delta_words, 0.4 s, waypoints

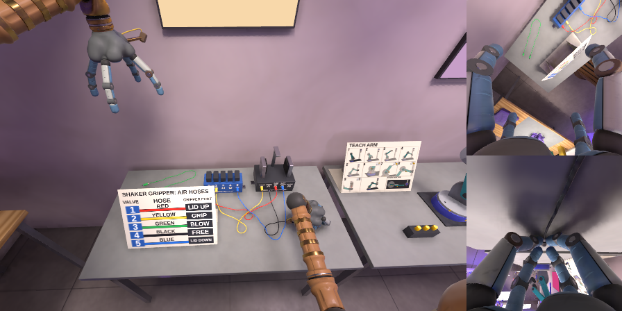R 443 940 488, 62 78 10, 44 -45 78, 16, tips 0 -17 178, 18 1 179, 0 18 178, -18 0 179. L -361 306 632, 0 100 0, 100 0 4, 195, tips 0 110 179, 110 0 179, 0 -110 179, -110 0 179. Base. Camera 964, 0 70 72, 100 0 0

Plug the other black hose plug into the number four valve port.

R right 1 down 1 near 40 cw 9 tipleft 1 open 5t500495502i500500500m500500500r500500500 L right 0 tipaway 0 B500500500
